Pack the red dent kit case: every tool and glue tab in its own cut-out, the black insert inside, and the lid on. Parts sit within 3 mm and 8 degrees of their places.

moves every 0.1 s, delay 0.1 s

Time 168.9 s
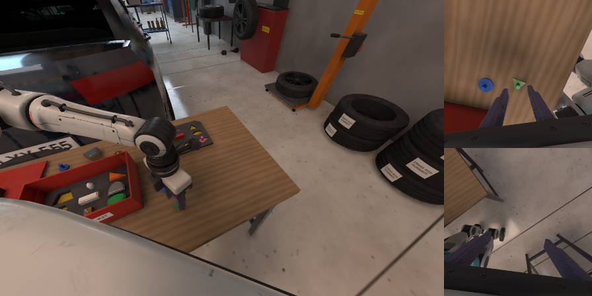C549 R607550262500600500596500470128e622503191 L460620293493599491576500435046e392537303 E517549

L502517501
L500514501
L500508500
hold
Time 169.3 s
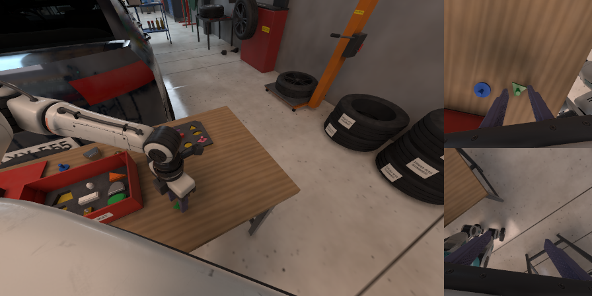C549 R607550262500600500596500470128e622503191 L461627293492599491577501436046e394541304 E517549

hold
L500499500500500500460
L500500500500500500460
L500500500500500500460
hold
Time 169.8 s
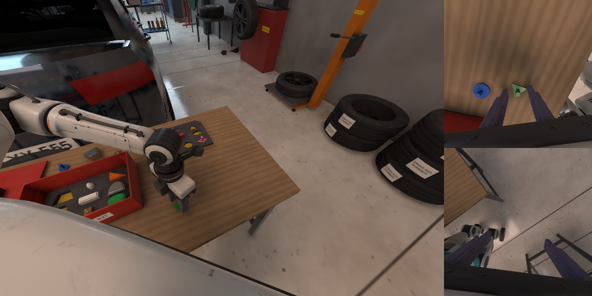C549 R607550262500600500596500470128e622503191 L461627293492599491577501436044e394541304 E517549

L500500500500500500467
hold
hold
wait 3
L500493502500504500500
